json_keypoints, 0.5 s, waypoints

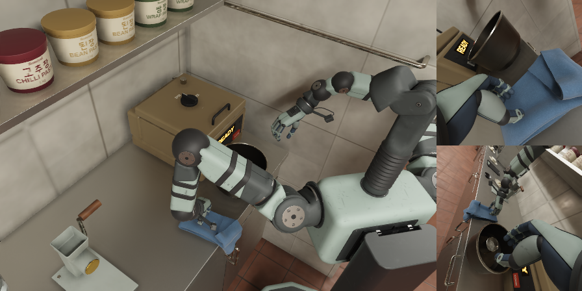R 413 90 274, -2 10 -100, -17 98 10, 28, tips 13 19 105, 17 60 105, 3 59 106, -10 60 102. L 276 393 50, 0 -1 -100, -85 52 0, 33, tips 12 -17 104, 18 -62 105, 3 -62 105, -10 -63 102. Camera -389 519 1086, 69 -17 -71, -19 -98 5
{"right": {"points": [415.6, 78.6, 393.8, 417.4, 66.6, 272.0, 409.4, 114.1, 276.8], "thumb": [12.8, 18.7, 104.6], "index": [17.4, 59.9, 105.3], "middle": [3.1, 59.4, 105.6], "ring": [-10.3, 59.8, 102.0]}, "left": {"points": [276.4, 393.7, 169.7, 253.6, 406.6, 49.7, 298.8, 378.8, 49.8], "thumb": [12.3, -16.6, 104.3], "index": [17.5, -62.1, 105.3], "middle": [3.3, -62.3, 105.0], "ring": [-10.3, -62.8, 102.1]}}

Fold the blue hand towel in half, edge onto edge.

{"right": {"points": [415.5, 77.9, 393.8, 417.4, 66.1, 272.0, 409.4, 113.4, 276.8], "thumb": [12.9, 18.3, 103.9], "index": [17.5, 60.5, 104.7], "middle": [3.1, 59.8, 105.4], "ring": [-10.1, 59.8, 102.5]}, "left": {"points": [277.3, 393.0, 164.2, 254.3, 405.8, 44.2, 299.4, 378.3, 44.2], "thumb": [12.5, -17.1, 104.3], "index": [17.5, -61.9, 105.1], "middle": [3.2, -61.7, 105.0]}}
